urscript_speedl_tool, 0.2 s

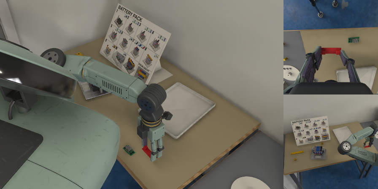R 33 817 627, 1 100 1, -60 0 80, 55. Base. Camera 925, 0 67 75, 100 0 0

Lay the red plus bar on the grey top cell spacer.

speedl(in_tool([-0.046, 0.255, -0.090, -0.06, -0.03, -0.59]), a=5)
rq_move(158)
set_base([0.000, 0.000, 0.00])
